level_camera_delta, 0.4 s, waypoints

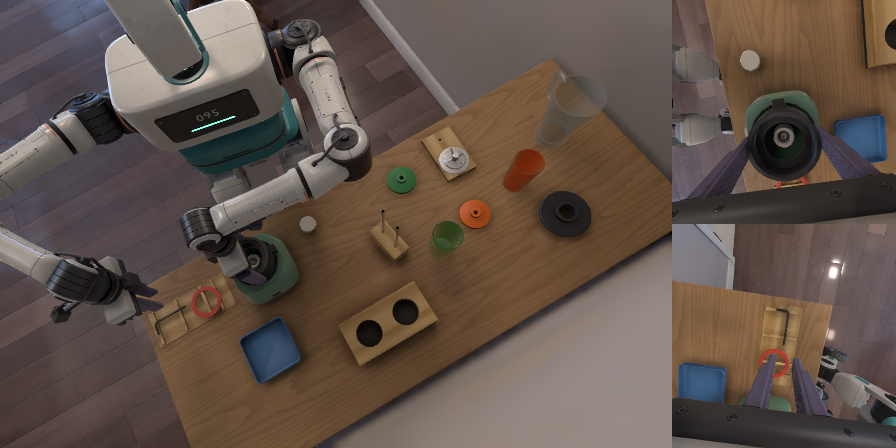R -531 901 123, 0 100 0, -49 0 87, 26. L -311 921 217, 3 100 1, 48 -1 -88, 104. Base. Camera 1067, -11 95 31, 99 11 0

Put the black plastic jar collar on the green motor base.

R500500500 L502510502499500504490 B500500500
